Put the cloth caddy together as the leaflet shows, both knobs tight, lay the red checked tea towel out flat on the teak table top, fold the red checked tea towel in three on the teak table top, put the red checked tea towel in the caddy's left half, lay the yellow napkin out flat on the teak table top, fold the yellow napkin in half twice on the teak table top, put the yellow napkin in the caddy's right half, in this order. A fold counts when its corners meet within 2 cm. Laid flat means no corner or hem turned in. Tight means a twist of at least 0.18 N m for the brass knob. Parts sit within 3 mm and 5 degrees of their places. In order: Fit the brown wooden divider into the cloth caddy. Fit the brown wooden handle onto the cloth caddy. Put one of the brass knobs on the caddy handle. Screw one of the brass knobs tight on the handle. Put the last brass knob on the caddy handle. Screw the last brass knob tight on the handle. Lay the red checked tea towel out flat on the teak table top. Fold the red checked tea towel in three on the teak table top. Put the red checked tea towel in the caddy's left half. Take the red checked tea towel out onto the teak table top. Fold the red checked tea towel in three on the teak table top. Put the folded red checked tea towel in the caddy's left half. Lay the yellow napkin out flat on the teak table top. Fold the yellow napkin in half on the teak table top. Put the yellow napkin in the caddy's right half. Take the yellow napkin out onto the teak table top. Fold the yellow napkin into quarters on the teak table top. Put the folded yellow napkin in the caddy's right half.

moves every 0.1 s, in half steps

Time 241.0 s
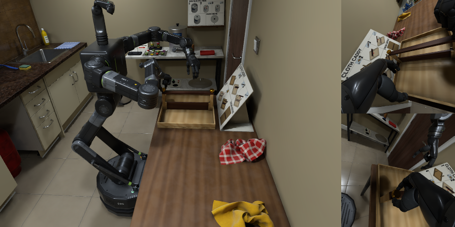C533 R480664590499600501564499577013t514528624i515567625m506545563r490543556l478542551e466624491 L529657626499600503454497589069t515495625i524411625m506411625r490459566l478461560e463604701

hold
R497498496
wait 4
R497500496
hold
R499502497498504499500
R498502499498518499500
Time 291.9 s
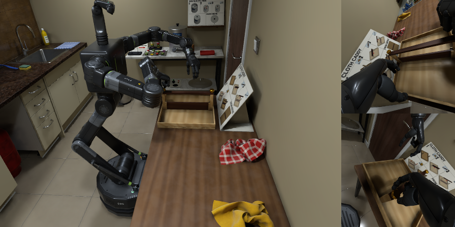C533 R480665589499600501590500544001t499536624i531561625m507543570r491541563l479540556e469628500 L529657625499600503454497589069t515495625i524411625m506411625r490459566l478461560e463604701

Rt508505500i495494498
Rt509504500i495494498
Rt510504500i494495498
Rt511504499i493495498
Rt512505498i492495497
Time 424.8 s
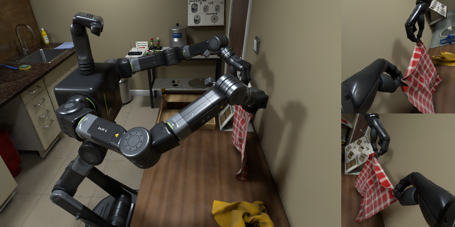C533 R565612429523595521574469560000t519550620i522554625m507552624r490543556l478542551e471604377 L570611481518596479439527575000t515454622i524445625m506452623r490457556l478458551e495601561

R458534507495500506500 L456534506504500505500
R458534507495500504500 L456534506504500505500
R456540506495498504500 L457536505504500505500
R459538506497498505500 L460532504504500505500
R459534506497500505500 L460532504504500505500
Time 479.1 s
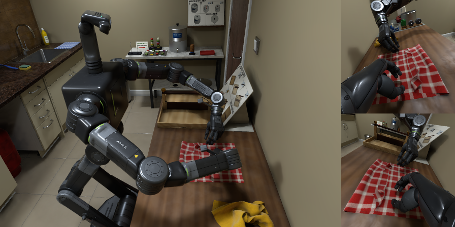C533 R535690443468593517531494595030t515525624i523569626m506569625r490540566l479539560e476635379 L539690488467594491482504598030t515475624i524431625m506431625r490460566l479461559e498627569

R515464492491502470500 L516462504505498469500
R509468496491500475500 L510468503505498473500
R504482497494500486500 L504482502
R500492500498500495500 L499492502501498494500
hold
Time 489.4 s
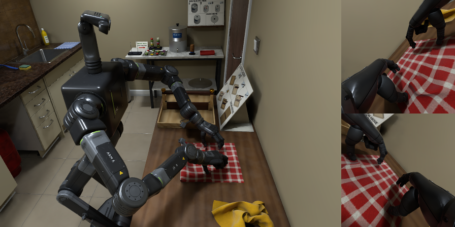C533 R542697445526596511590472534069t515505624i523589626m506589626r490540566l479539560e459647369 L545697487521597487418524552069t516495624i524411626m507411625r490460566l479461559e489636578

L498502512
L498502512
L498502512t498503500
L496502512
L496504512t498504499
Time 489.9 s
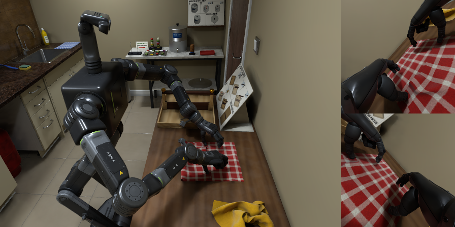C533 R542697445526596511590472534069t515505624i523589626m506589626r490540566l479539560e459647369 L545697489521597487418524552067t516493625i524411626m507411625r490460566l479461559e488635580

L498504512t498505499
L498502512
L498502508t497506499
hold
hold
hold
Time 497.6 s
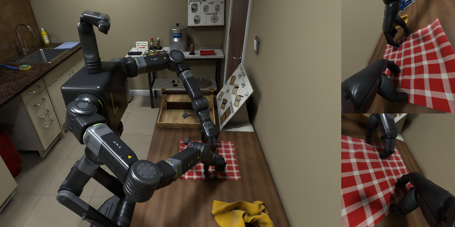C533 R539701443499600500581501559053t515512624i524580626m506580625r490540561l479540555e470631371 L539701490499600503455497589063t515494624i524417625m506416625r490459561l479460556e499611571

Rr500501501l500501501 Lr500500502l500501502
Rt500502500r500500502l500500502 Lt501498500r500500502
Ll500500502
R496506498r500500502l500499502 L496506503
R493504496 L493504501r500500501
R487504495t500502500r500500502 L487504500
R482504495l500500501 L483504498
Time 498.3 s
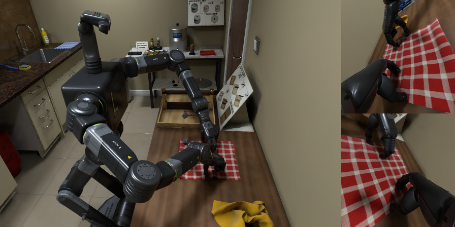C533 R538701443499600501581501559051t515514624i524580626m506579625r490541564l479539558e470631370 L539701490499600503455497589062t514494624i524417625m506416625r490459564l479460558e499611571

R479504493 L477504497
R474504493t501499501i500499500m500499500 L473504495
R472504492 L473504495
R472504492t501499500 L473502495r500501501l500500501
R474504493t501495500i500502500m500503500r500500501l500500501 L473504495
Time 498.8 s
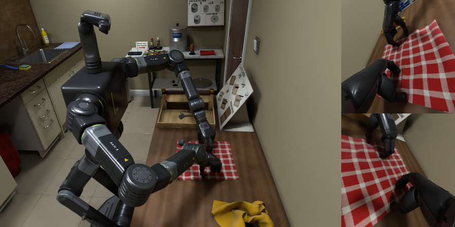C533 R533701442499600501581500559047t515517624i523579626m506579625r490541565l479539558e466631367 L534701489499600503454497589061t513493624i524417625m506417625r490459565l479461558e498612573

R474504493t501490500i500506500m500506500 L473504495i500501500
R475504492t501489500m500506500 L473504495
R474504493t501489500 L473504495
R472504492 L473504495
R472504492t500494500 L473504495
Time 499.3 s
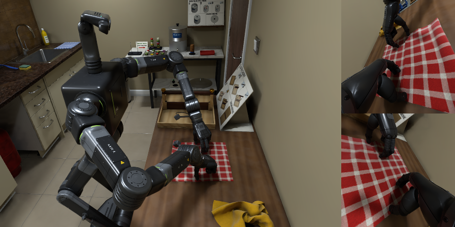C533 R527701440499600501581500559062t515507624i524585626m506585625r490541566l479539559e463632364 L528701487500600503455497589061t513493624i524418625m506417625r490460565l478460559e497614574

R475504492 L473504495
R475504492 L473504495
R475504492 L473504495
R472504492t500498500 L473504495
R474504493t500499500 L475504496
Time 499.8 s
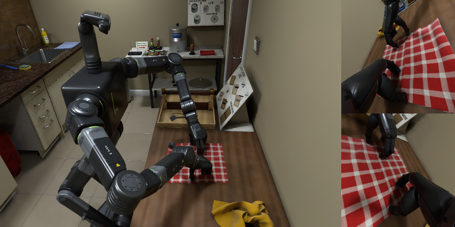C533 R522701439499600501581500559064t515506624i524585626m506585625r490541566l479539559e459632361 L523701486500600503455497589061t513493624i524418625m506417625r490460565l478460559e496617576

R474504493 L477504497
R479504493t500499500 L480502499
R482504495t501500500 L483504498
L488504498m500501500
hold
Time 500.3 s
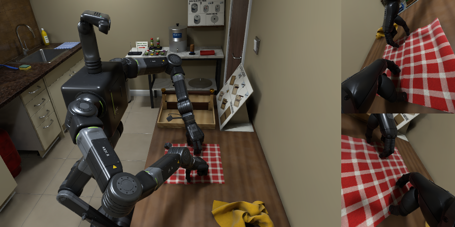C533 R518701438499600501581501559062t515508624i524585626m506585625r490541566l479539559e457632359 L519701485499600503455497589061t513493624i524418625m506417625r490460565l478460559e495618577

hold
R496502498t501500501 L497502501
R496494498 L497494501
R496484498 L497482501t502499500i500499500m500500501
R496472500501498498500t500505500i500499500m500498500 L497470501t501498500i500498500m500499500r500500501
R498466499500494500500t500510499i500496500m500496500r500500497l500500498 L499464502498504499500t500497500i500499500m500500501
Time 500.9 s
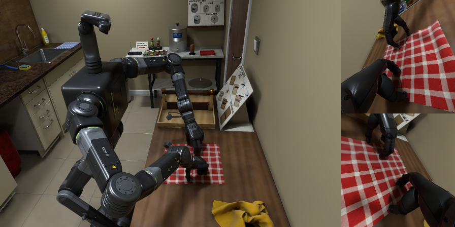C533 R518699437499600501581500559061t516509625i524585626m506585625r490541566l479539559e456631359 L519698485499600503455497589060t515492624i524417625m506417625r490460565l478460559e495617577

R507468499500482500500t500502499i500498499m500498500r500500501l500500501 L510468503500512500500m501500500
R518472500501472498500t500502500i500497500m500496500r500500501l501500500 L524472506499520502500t500497500i500502500m500502500
R530476500501466498500t499497500i500499500m500499500l500500501 L544476507497522501500t500496500r500500499
R538478497501464498500t500499500i500500501 L557480507496522498500t500498500i500502500m500502500r500499500
R547482497501462498500t499500500i500499500 L562486507498522499500t500497500m500502500
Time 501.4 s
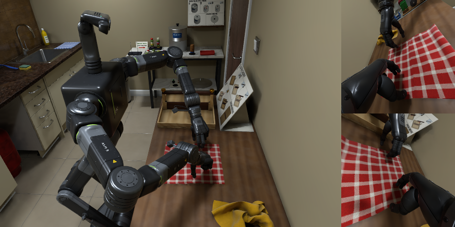C533 R523692437499600501565500576054t515513624i523581626m506581625r490541566l479539559e460624359 L526692486500600502468498595054t515488624i524419625m506419625r490460566l478460559e497607575

R548490498501462498500i500500499 L558490505498524499500t500493500i500504500m500504500r500500498l501500499
R548494498501464498500t500505500i500497500m500498500r500500499 L551494502498524499500t500499500i500501500m500501500r499500500l500501500
R546498499503464499500t500502500i500498500r500499500 L547500500498522499500t500495500i500504500m500503500r500500499l500500499
R547504500503464499500t501503500 L547504497498522499500t500501500i500501500m500501500r500500501l500500501
R546508502503464499500t501507499i500496499m500496499r500500498l501500498 L547510497498522499500i501500500e510538467
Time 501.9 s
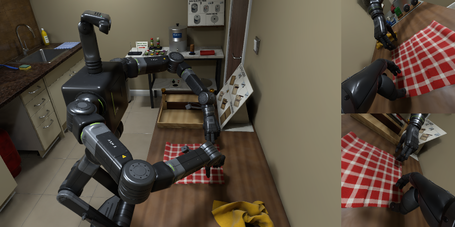C533 R536692437500600502539498592049t515515624i523579626m506579625r490540566l478539559e468626366 L540691486500600501487499599046t515483624i524422625m506422625r490460565l478461559e498615572

R546510503501466498500t500502500i500499500m500499500r500501500l501500500 L545512496498520499500i501500500
R542512502501470498500t500505500i500497500m500497500r500501499l500500499 L542514497498516499500t499500500i500501500
R531512501500476500500t499497500i500501500m500500501r500500502l500500501 L530514498498514499500
R521508502500482500500t500497500l500500501 L522510498498510499500
R511504501i500501500m500501500
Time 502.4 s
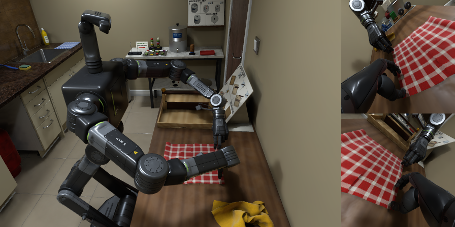C533 R545695438499600503516497599044t515518624i523577625m506577626r490540566l479539559e476630378 L549695485500600499501501600046t514484624i524423625m506422625r490460566l479461559e501623563

Lt501500500
R498498499
hold
hold
R500500500501498498500 L502500501500502500500
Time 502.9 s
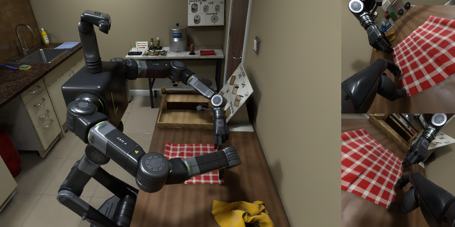C533 R546695438499600503515497599046t515516624i523577625m506577625r490540566l479539560e477631379 L550695485500600499501501600046t515484624i524423625m506422625r490460566l479461559e501623563

R502502501501496498500 L504502502500504500500
R504506502500494500500 L505506503501506498500
R505510503500492500500 L504508505501508498500
R505512503500492500500 L503512504501508498500
R504514502498492499500 L501512503500508500500
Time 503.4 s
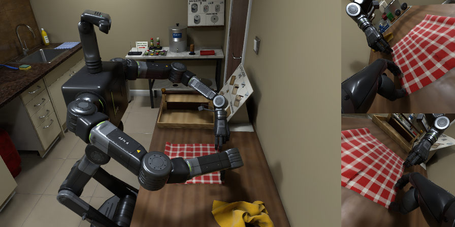C533 R547697438499600504510497599046t515516624i523577625m506577625r490540566l479539560e478632382 L551697486501600499506501600046t515484624i524423625m506422625r490460566l479461559e501625560

R502512501 L500512500
R498512499e505502507 L500510500
R498508499 L497510501
R497506501 L497506501
hold
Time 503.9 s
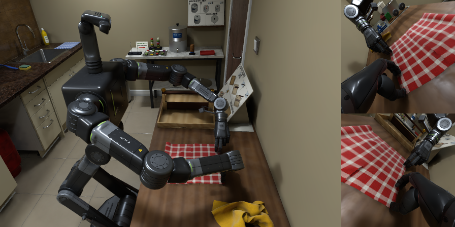C533 R547701438500600503507497600046t515516624i523577625m506577625r490540566l479539560e479633384 L551700486501600499509501600046t515484624i524423625m506422625r490460566l479461559e501627559

hold
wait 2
R499500502 L497502501
R499504502 L497504501
R497506501 L498506499503500499500
R498508499 L498508499
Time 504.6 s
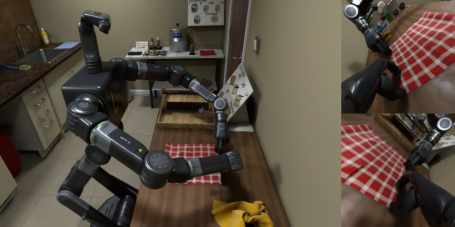C533 R547701438500600503508497600047t515516624i523577625m506577625r490540566l479539560e479633384 L551700486501600500509500600046t515484624i524423625m506422625r490460566l479461559e501627558

R498508499
hold
Lt499499500
Rt499500501
hold
R497506501t499502500i500498500m500498500 Lt499498500i500502500m500502500
Rt500504500r500500499 Lt500495500
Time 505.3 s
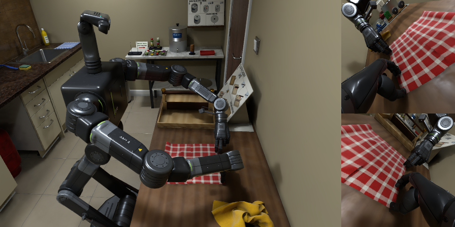C533 R548701438500600502508498600046t516516625i523576625m506577625r490540566l479539560e480633385 L552700486501600501508499600045t515484624i524424625m506423625r490460566l479461559e501627558

R496506503t499503500 L497506496497502501500t500489499i499505500m500505499r500500497l500500498
R497506505503500499500t500503500 Lt501483497i499508499m500508498
R497506505504500500500t500509499i500497500m500497499r500500498l500500499 L495506493496500500500t501482497i499508499m500508498r500500497l501500497
R497506505t500506500i500496500m500496500r500500501l500499500 Lt501486497i500508498m500507498r500500497
R496506507i500496500m500495500l500500501 L496504495497500501500t500492498i500506499m500506499r500500497l501499498
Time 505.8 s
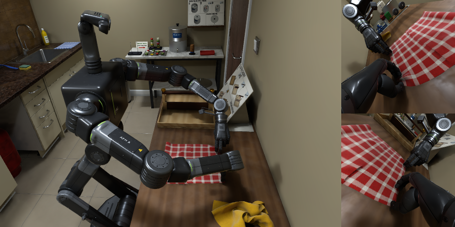C533 R548701439500600503508497600038t515520624i523572625m506573625r490540565l479539559e480634385 L551701484501600499509501600016t516464621i523434624m506433623r490460562l479461556e501628558

R495506509503498499500t500504500i500496500l500500501 L497504496i500505500m500505500r500500497l500500498
R496506507t500505500i500496500m500496500 L496504495497500501500t500497500i500504500m500504500r500500497l500500498
R496506507504500500500i500496500m500496500 L497504496i500503500m500503500l500500498
R496506507t500505500i500496500m500496500 L497506496t500497500i500503500m500503500r500499497l500499498
R496506507t500506500i500496500m500497500 L497506496i500503500m500503500l500499498
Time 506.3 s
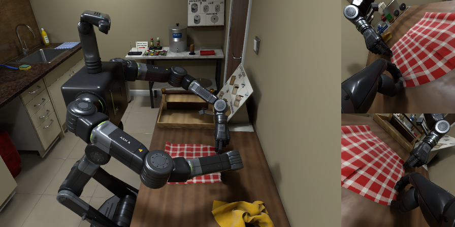C533 R548701440500600505508495600030t515522625i523567625m506567625r490540566l479539560e480634385 L551701483501600497509503600005t516460621i523440623m506439623r490459558l479460553e501629557

R496506507i500496500m500496500 L497506496498500499500t500496500i500503500m500503500l500499498
R496506507504498500500t501506500i500497500 L496506498i500502500m500503500r499499499
R496506507t501506500i500496500m500495500 L496506498t500496499i500502500l500499499
R496506507t501506500m500497500 L497506496t500495499i500503500m500504499r499499499
R497506505502500501500t500506500i500496500m500496500 L496508495499502502500t500494498r500498499
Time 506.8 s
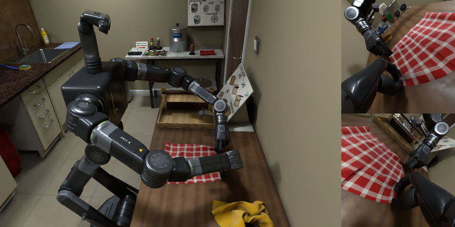C533 R548701442500600506507494600017t515529625i523561625m506561625r490540566l479539560e480635386 L551701482501600496508504600001t516459621i523444623m506442623r490458556l478458551e501630557

R497506505t500506500 L496508495t500493498i500503500m499504499
R497506505503500499500t500505499r500500499l500500499 L496506495497500501500t500492498i499503500m499505499
R496506507503500499500t501512496i499495498m500495498r500500497l500500498 L497506494
R496506507t501511496i499494498m500494498l501500497 L497508494t500491497i499504499m500505498
R496504507504500502500t500502501i500497501m500496501r500500501l500500501 L497508494i500505499m500506498
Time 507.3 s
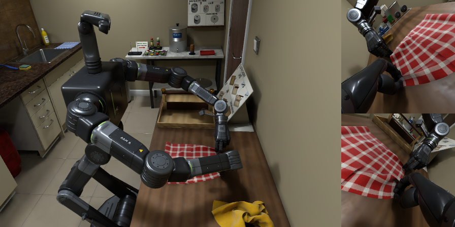C533 R548702443500600508507492599000t515542622i523555624m506554624r490540564l479539558e480635386 L551701481500600494509506599000t516459622i523444624m506443624r490457556l478458551e501630556

R500502504m500498502 L496506495t501490497
R499502502i501499501m500497501l500500502 L496506495
R497506501t500501501i501495500m500495500 L495506497i499505498m500506497
Rt499502501i500494500m500495500 Lt501489496i499506498m500507497
R498508499t499503501i500494499m500495500
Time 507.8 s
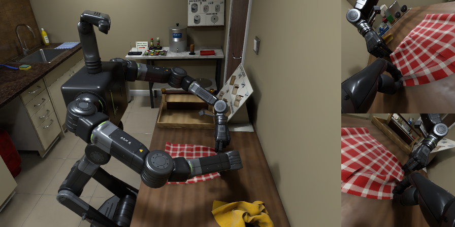C533 R548701444500600509507491599000t516541625i524551626m506550626r490540566l479539560e480636387 L551701480501600495509505599000t516459622i523444625m506443624r490457556l478458551e501630556

Rt499504500i499495498
Rt499505500
Rt500506498i499496499m499496498
Rt501513495i498494498m499493496r500500497l500500498
Rt501521492i497490496m499490494l501500497
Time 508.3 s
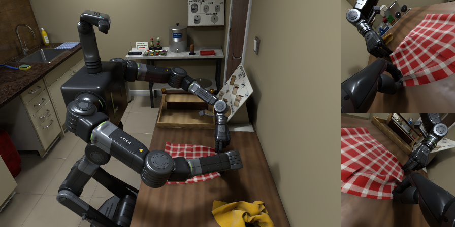C533 R548701444500600509507491599000t516543625i524549625m506548626r490540565l479539559e480636387 L551701480501600494509505599000t516459622i523445625m507444625r490457556l478458551e501630556

Rt501518493i497491496m499492495l501500498
R496508498t500508497i499498499m499499498r499500500l501500500
R495508497497500501500t499499499i499502500m499504499r500500502l500500502
R496508495t499490500i499507500m500512500r500500502
R495508493t500495500i500506501m500505500r500500502
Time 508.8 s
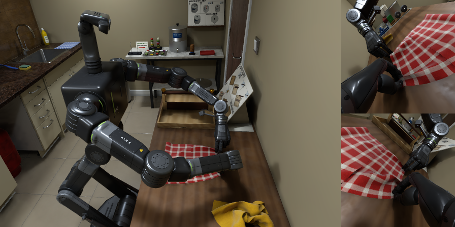C533 R548701444500600508507492599000t515542623i524552626m506555625r490540565l479539559e480636387 L551701480501600494509506599000t516459622i523445625m507444625r490457556l478458551e501630556

R495506493t500489500i500508500m500508501
R496506491498500499500t500491501i500506500m500502501
R496506491t500484501i499512499m500507500
R496504491t500486502i499509500m500504500 L496506500
R497504489497500501500t500480502i499513500m500510500
